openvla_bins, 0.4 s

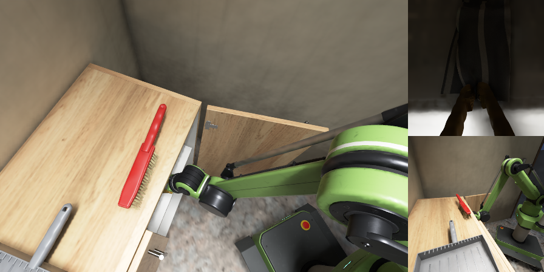R -183 212 900, -55 28 79, 18 -88 44, 4. Camera 1384, 9 -44 -90

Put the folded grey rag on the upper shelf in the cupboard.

128 125 129 128 128 128 7
